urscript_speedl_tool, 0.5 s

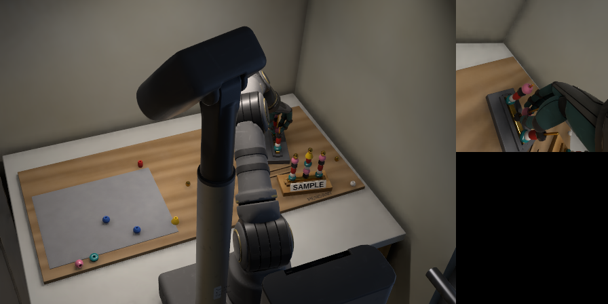R 190 1073 1303, -3 100 -3, 87 4 49, 12, tips 13 26 104, 20 52 105, 6 51 105. Base. Camera 1160, 3 67 74, 100 -5 0

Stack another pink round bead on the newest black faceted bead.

speedl(in_tool([0.002, -0.003, -0.072, 0.00, 0.00, 0.00]), a=5)
rq_move(197)
set_thumb([-0.001, -0.017, 0.003])
set_index([0.002, 0.013, 0.002])
set_middle([0.000, 0.012, 0.003])
set_base([0.000, 0.000, 0.000])
